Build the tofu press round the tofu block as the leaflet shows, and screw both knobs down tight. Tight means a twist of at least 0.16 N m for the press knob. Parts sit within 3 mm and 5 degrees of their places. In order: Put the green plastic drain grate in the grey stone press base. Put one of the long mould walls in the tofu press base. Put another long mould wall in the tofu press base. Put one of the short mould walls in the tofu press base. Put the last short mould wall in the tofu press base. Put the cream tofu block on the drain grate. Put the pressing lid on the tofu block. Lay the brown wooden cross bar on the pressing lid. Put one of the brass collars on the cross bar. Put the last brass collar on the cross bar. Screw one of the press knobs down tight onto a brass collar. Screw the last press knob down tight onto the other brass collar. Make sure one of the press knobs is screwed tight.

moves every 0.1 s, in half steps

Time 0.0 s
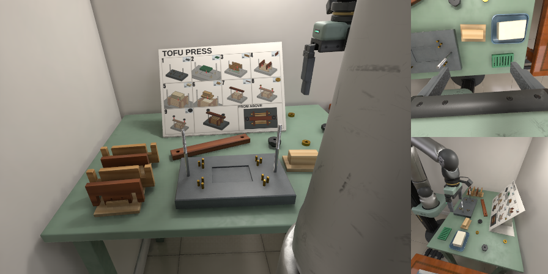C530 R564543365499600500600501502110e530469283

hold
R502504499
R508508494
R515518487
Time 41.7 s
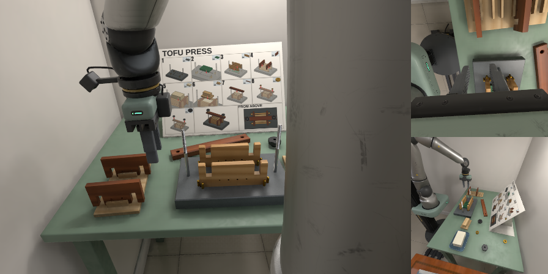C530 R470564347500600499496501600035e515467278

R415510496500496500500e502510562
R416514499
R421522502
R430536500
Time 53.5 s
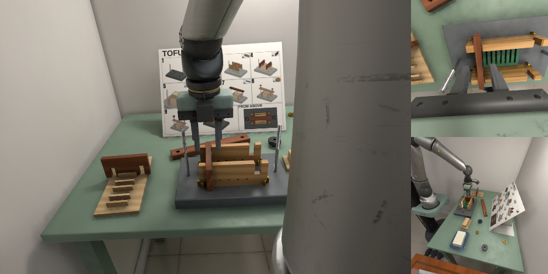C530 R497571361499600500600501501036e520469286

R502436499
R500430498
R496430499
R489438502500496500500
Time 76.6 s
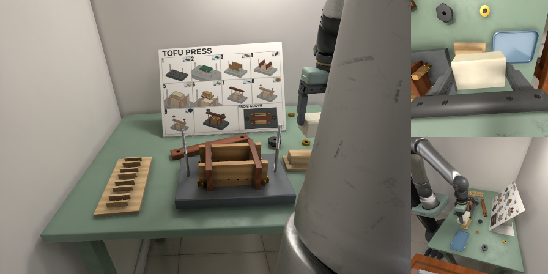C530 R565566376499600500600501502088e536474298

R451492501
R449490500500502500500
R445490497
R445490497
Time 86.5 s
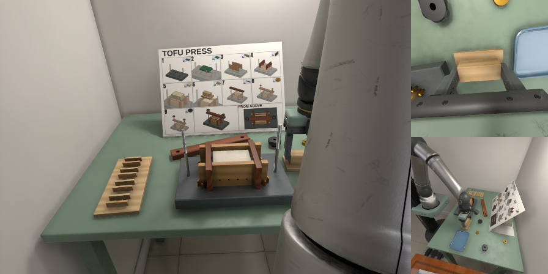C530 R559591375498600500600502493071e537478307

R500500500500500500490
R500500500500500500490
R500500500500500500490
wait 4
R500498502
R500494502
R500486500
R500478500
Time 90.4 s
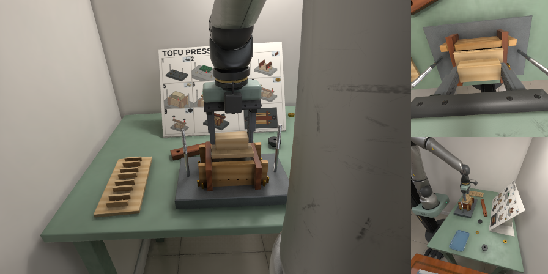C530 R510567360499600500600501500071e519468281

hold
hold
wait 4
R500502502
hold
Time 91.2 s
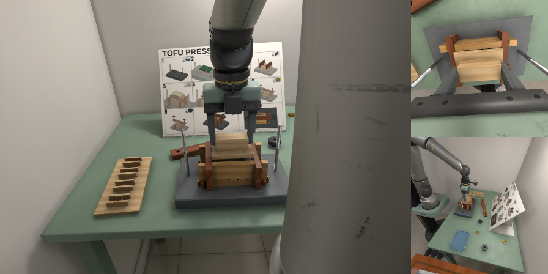C530 R510567361499600500600501500071e519468281

R500504500500498500500
R500506498
R502508500
R502506500
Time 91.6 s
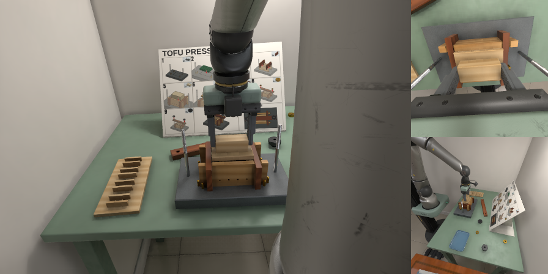C530 R510569361499600500600501501071e519468282

R500506498
R500506498
R500504502
R500504502
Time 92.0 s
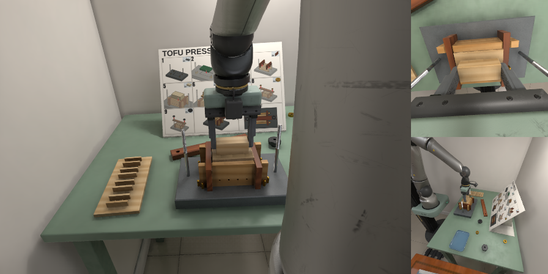C530 R510570361499600500600501501071e519468282

R500506500
R500508498
R500506498
R500500500
hold
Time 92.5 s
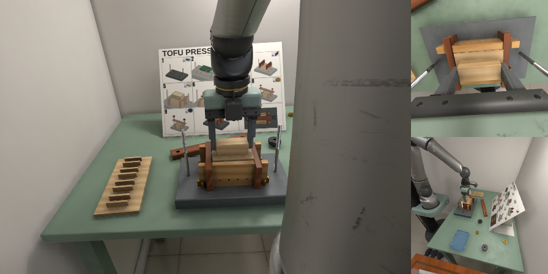C530 R510571361498600500600502501071e519468283

hold
hold
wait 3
R499500498
hold
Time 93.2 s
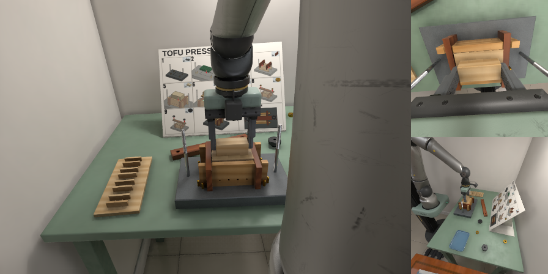C530 R510571361498600500600502501071e519468283

hold
R498502500
R498504500
R498506500
R500500500
hold
R500500500
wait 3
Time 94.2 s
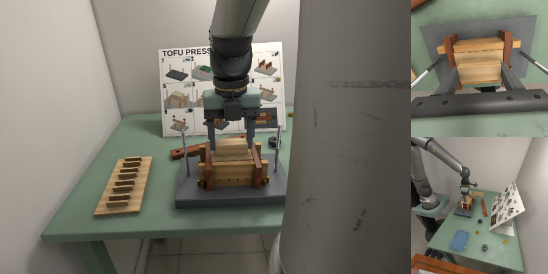C530 R510571360499600500600501501071e519468283

R500500500500500500514
hold
hold
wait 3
R500496500
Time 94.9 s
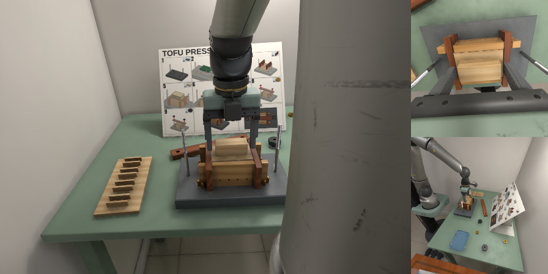C530 R510571360499600500600501501085e519468283

R499490498
R499480498500502500500
R500470502500500500471
R499466504
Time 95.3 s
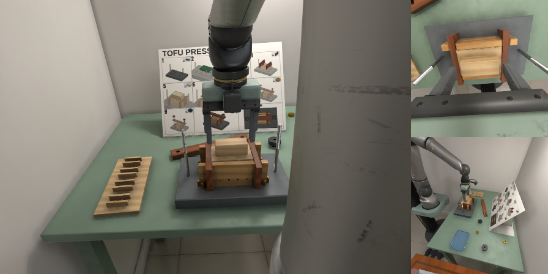C530 R510565361498600500600502501067e519468280

R500468508500494500500
R502478519500484500500
R503490531500472500500
R502498535498468500500
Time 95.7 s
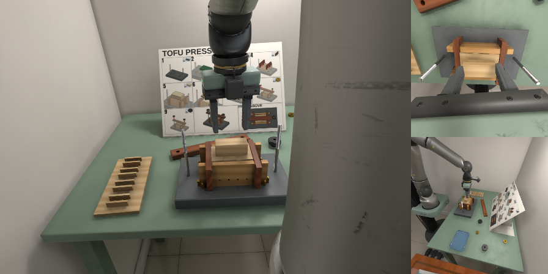C530 R510561365498600500599502513056e519468282

R502500535500466500500
R501500537500466500500
R499498539500466500500
R497498540500466500500
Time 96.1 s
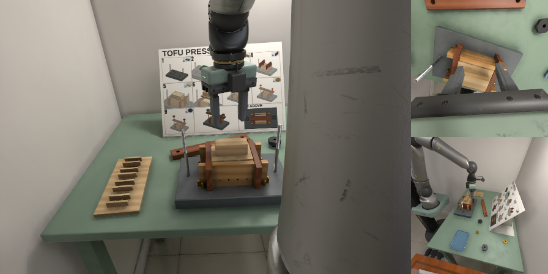C530 R510561374499600499591502542056e520470290

R497498538500466498500
R498502534500466500500
R499506531502466500500
R500512527502466500500
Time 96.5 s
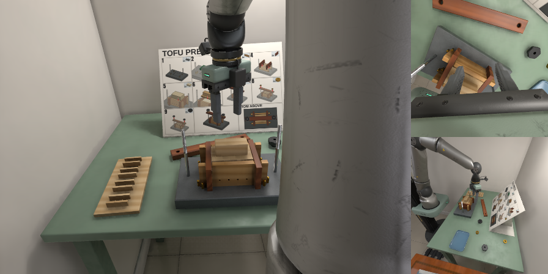C530 R510562381499600499579501561056e521472297

R498516526500466500500
R498518524500466500500
R498516524500466500500
R501516523500466500500
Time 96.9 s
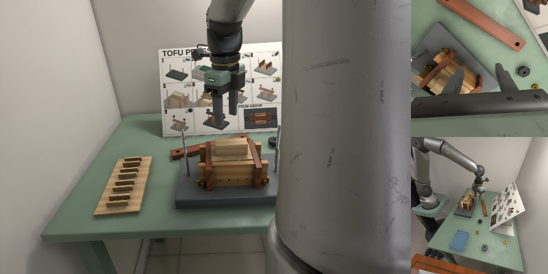C530 R509566387500600498557502582056e523475304

R501516523500468500500
R498516524500468500500
R498516526500466500500
R498516524500466500500
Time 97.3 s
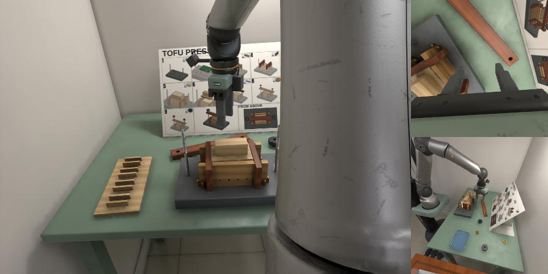C530 R509569393500600498534502594056e524478310

R499516522502466500500
R499516522502466500500
R501518523500466500500
R498516524500466500500
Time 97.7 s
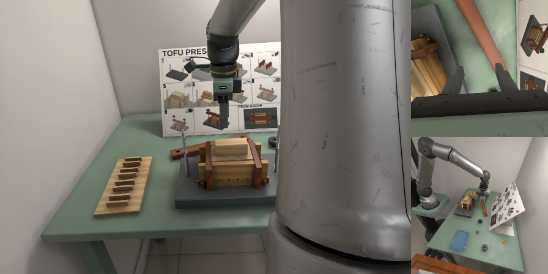C530 R509573398500600498508502600056e526481315

R498514524500466500500
R498514524500466500500
R498516524500466500500
R501518523500466500500
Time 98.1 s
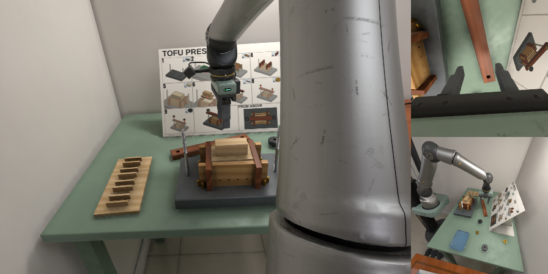C530 R508576404501600498481502598056e528485321

R499524520500470500500
R499540514502480500500
R501554506
R501560502
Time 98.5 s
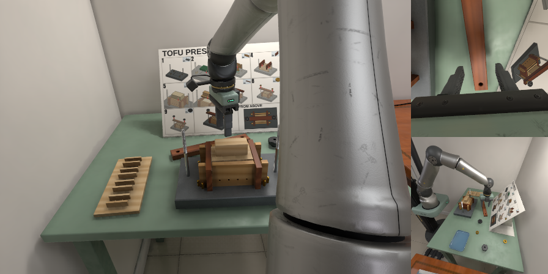C530 R508586406501600499469501595056e530489326

R501556502500500500500
R501544502
R502532500
R500520500
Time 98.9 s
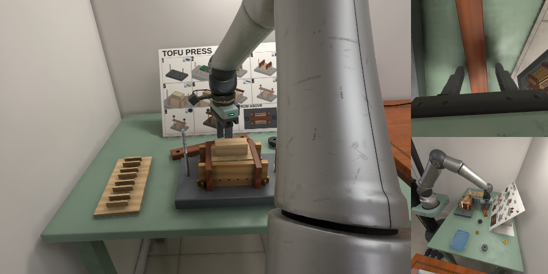C530 R509595407501600498469502595056e530493330

R500512500
hold
hold
hold
R501500496
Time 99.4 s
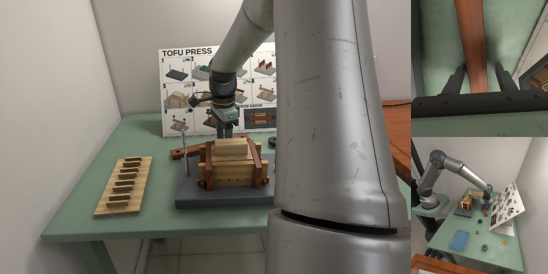C530 R509596407501600499469502595056e530493331

R502500492
hold
hold
R500500500500500500460
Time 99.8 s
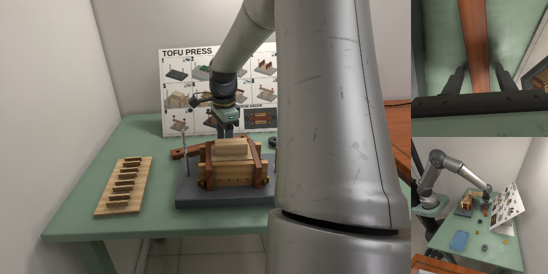C530 R509596406501600499469502595056e530493330

R500500500500500500460
R500500500500500500460
hold
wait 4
R500496500
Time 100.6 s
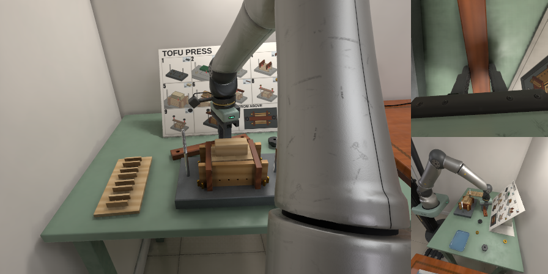C530 R509596406501600499469502595033e530493330

R502492500
R500486500
R500478500
R500468502
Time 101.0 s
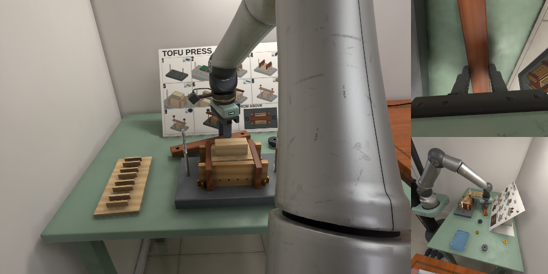C530 R509592406501600499469501595033e530491329

R500460502
R499450498
R499442494
R502440490500502500500
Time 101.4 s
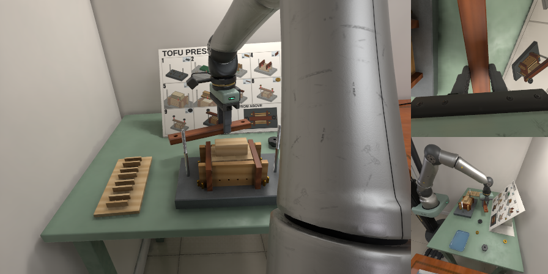C530 R509581405501600499469501595033e530488325

R505440487500504500500
R509442481500506500500
R509442478498508500500
R509442478498508501500
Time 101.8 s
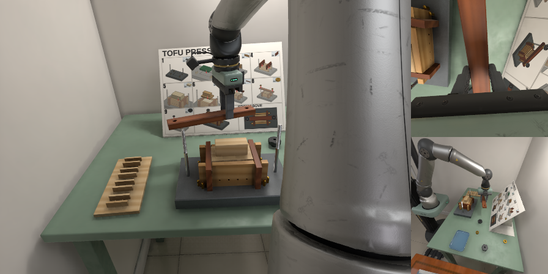C530 R511568401501600499474502597033e529482317

R507442477500506502500
R507442477500506500500
R506444475500508500500
R510454467500508500500
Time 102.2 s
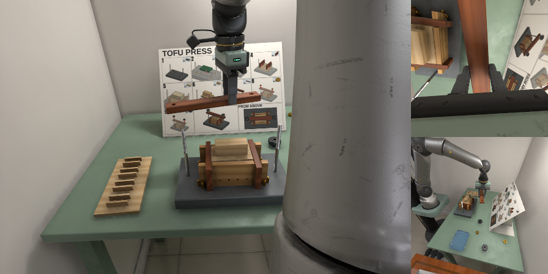C530 R512557396500600499479501598033e528477309

R512464460500508500500
R515474452500508500500
R517484446498510500500
R516492440498510500500
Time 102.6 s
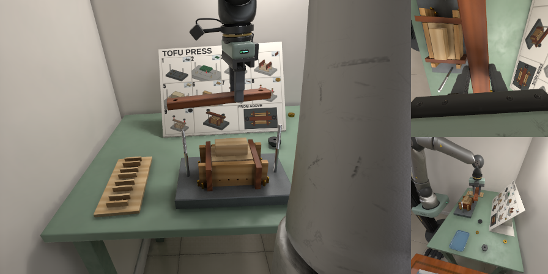C530 R515551385501600499485501599033e526472297

R515498438500510502500
R513500435500510502500
R513500437500510500500
R512500441498510500500
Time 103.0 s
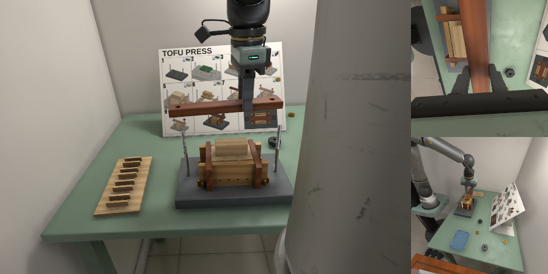C530 R519551370500600499494501600033e522468283

R513500446498510500500
R512504458500508500500
R507506469500506500500
R504514482
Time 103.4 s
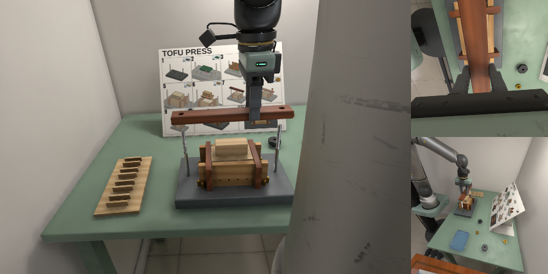C530 R521552361500600499500501600033e519467274

R502518492
R500516498
R500510502
hold
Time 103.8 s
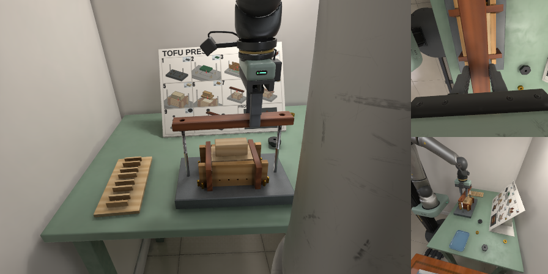C530 R521555361500600499500501600033e519467275

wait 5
R500500500
R500502500
R500504502
R498506501
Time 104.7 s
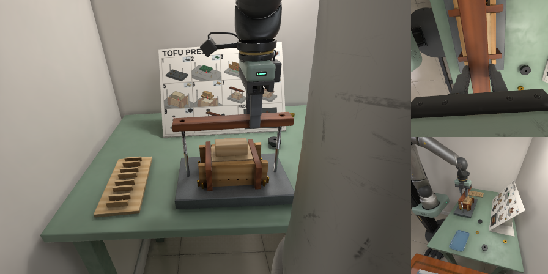C530 R521555361500600499500501600033e519467275

R498508500
R500508500
R501506502
R501506502
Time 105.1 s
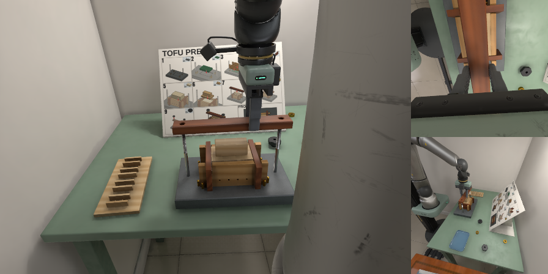C530 R521557361500600499500501600033e520467276

R500508500
R500508500
R500508502
R500508502
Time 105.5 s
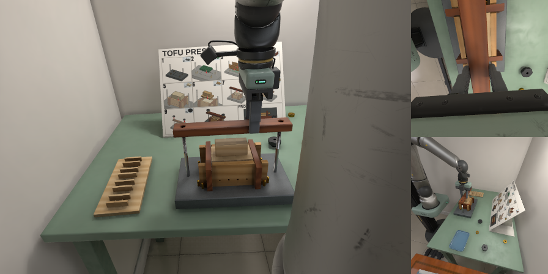C530 R521559361500600499500501600033e520467277

R500508502
R502508500
R500498500
hold
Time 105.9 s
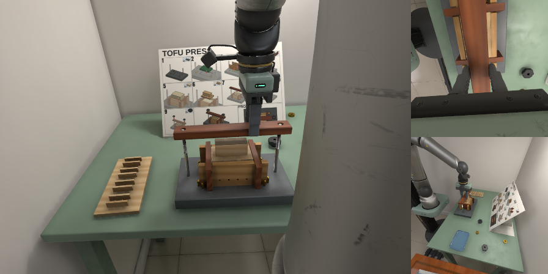C530 R521560361500600498500502600033e520467277

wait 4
R502500500
hold
R500502500
R500504500
R500508498
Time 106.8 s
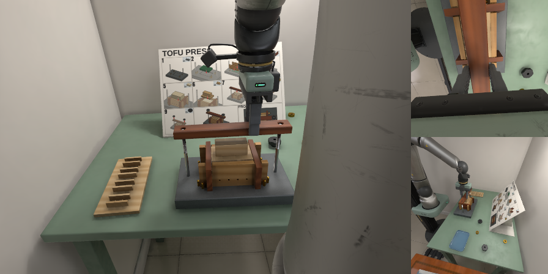C530 R521560361500600499500501600033e520467277

R500508498
R500508500
R500508500
R500508500
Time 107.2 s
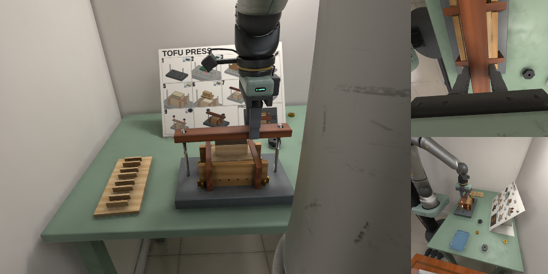C530 R521562361500600499500501600033e520467278

R498508501
R498508501
R500508500
R500508498
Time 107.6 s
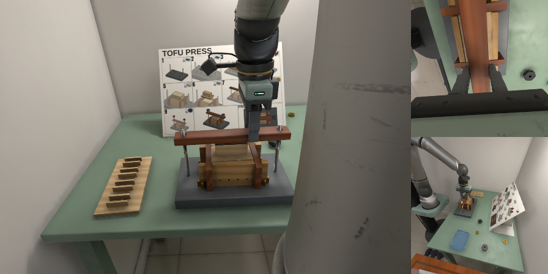C530 R521564361500600499500501600033e521468279

R500508498
R500506500
R500506502
R501510502
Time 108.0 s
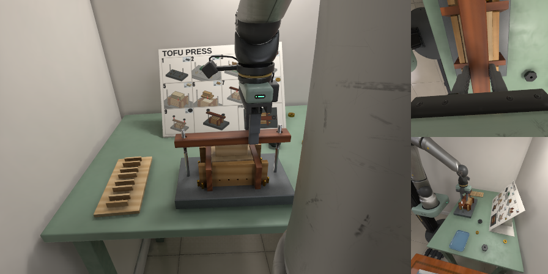C530 R521565361500600498499502600033e521468280

R500500500
hold
R500500500
hold
hold
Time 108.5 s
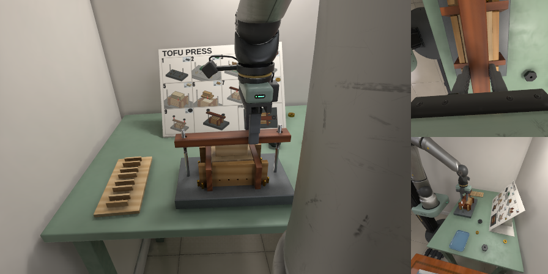C530 R521565361500600499500501600033e521468279

hold
R500500500500500500514
R500500500500500500513
hold
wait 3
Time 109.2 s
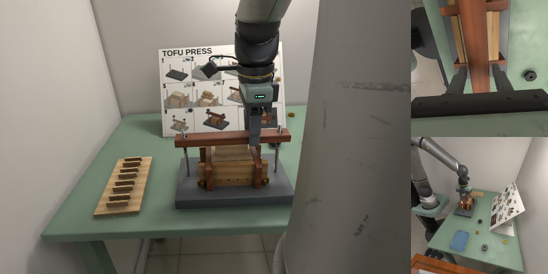C530 R521565361500600499500501600046e521468279

R500496502
R500492502
R502484500
R502476499
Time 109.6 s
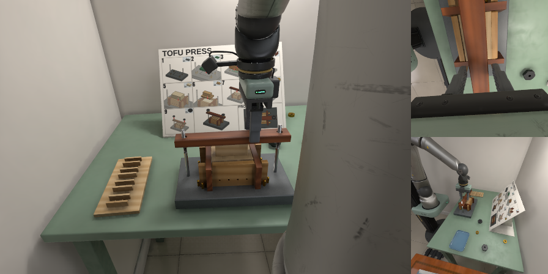C530 R521563361500600499500501600046e521467279

R502468500
R503466507
R509468514
R518474527
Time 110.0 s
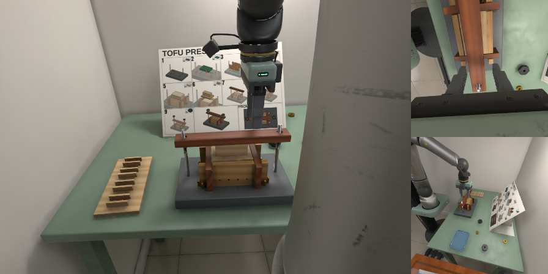C530 R523555364500600499500501600046e520467277

R529488542
R537500554
R541506561
R544506564
